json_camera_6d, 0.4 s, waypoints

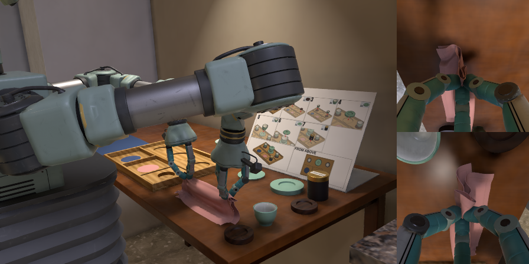R 72 153 905, -5 91 41, -100 -1 -9, 1, tips 0 -10 147, 7 5 147, -7 3 149. L -32 123 1058, 19 98 7, 45 -15 88, 2, tips 0 8 148, 8 -6 147, -7 -5 149. Base. Camera 442, -7 -97 -24
{"right": {"position": [0.072, 0.153, 0.905], "rotation": [0.075, 0.408, -0.910, -0.996, -0.015, -0.089], "gripper": 0.001, "thumb": [0.000, -0.010, 0.147], "index": [0.007, 0.005, 0.147], "middle": [-0.007, 0.003, 0.149]}, "left": {"position": [-0.032, 0.123, 1.058], "rotation": [-0.872, 0.136, 0.470, 0.451, -0.146, 0.880], "gripper": 0.002, "thumb": [0.000, 0.008, 0.148], "index": [0.008, -0.006, 0.147], "middle": [-0.007, -0.005, 0.149]}, "base": [0.000, 0.000, 0.000]}

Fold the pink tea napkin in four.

{"right": {"position": [0.094, 0.168, 0.922], "rotation": [0.075, 0.408, -0.910, -0.996, -0.012, -0.087], "gripper": 0.000, "thumb": [0.000, -0.001, 0.143], "index": [-0.004, -0.002, 0.140], "middle": [0.009, -0.005, 0.140]}, "left": {"position": [-0.012, 0.138, 1.077], "rotation": [-0.873, 0.136, 0.469, 0.450, -0.149, 0.880], "gripper": 0.000, "thumb": [0.000, -0.002, 0.143], "index": [-0.003, 0.002, 0.141], "middle": [0.006, 0.003, 0.140]}, "base": [0.000, 0.000, 0.000]}
